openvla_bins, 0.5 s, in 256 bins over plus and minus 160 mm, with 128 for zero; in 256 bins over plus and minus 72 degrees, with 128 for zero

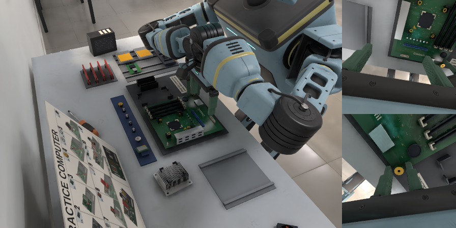R 88 -88 1133, 1 75 66, -100 5 -4, 27. L 97 -43 888, 2 75 66, -41 -60 69, 102. Base. Camera 732, -2 -75 -66

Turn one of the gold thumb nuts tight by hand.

128 127 127 128 128 128 51 128 128 128 128 128 128 236 128 128 128
